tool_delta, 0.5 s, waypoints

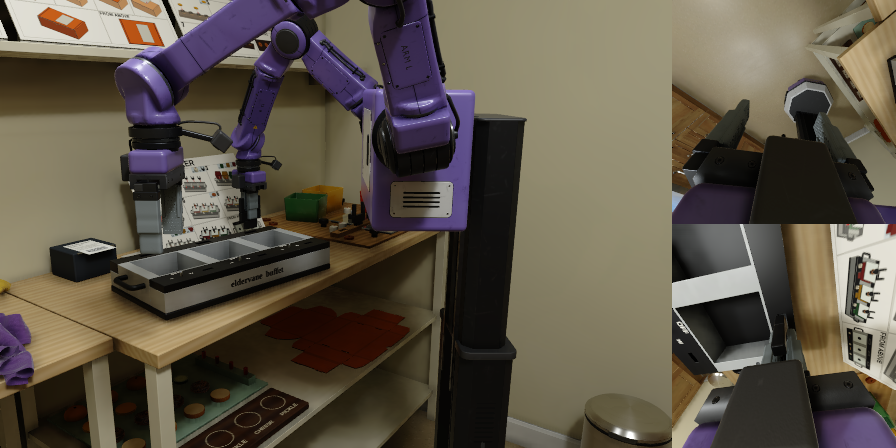R -238 340 1506, 0 100 0, -73 0 69, 11. L -244 202 756, 0 100 0, -2 0 100, 94. Base. Camera 472, 0 24 97, 100 -1 0

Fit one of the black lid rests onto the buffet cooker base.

R499500514500501501489 L500500500
